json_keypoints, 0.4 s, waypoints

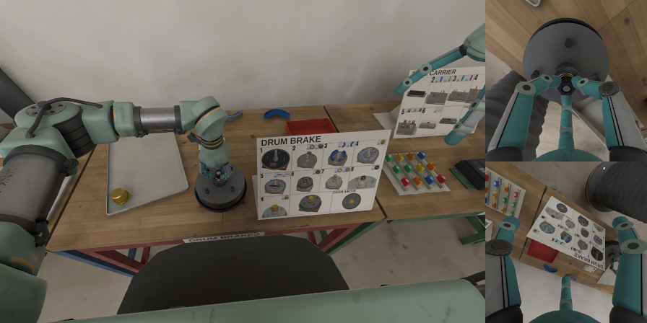R 363 -406 458, 0 0 -100, 0 100 0, 142, tips 0 -82 147, 71 41 147, -71 41 147. L 473 40 146, 0 -1 -100, 98 -19 0, 18, tips 0 18 146, 15 -8 146, -15 -8 147. Base. Head -5 52. Camera 102 -9 679, 61 -5 -79, -9 -100 0
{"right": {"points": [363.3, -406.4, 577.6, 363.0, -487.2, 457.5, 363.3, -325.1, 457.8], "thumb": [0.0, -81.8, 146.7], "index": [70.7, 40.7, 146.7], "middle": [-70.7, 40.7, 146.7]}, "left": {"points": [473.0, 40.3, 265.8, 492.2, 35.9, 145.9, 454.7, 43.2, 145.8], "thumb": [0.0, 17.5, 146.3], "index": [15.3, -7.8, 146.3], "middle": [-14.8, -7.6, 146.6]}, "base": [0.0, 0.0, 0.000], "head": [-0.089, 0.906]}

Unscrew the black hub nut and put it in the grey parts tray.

{"right": {"points": [362.7, -406.7, 577.6, 362.5, -487.6, 457.5, 362.8, -325.5, 457.8]}, "left": {"points": [470.8, 39.5, 265.6, 480.0, 47.2, 145.6, 463.4, 30.7, 145.6], "thumb": [0.0, 1.0, 137.7], "index": [-6.9, -0.9, 135.3], "middle": [4.4, 5.0, 134.1]}, "base": [0.0, -0.2, 0.000]}
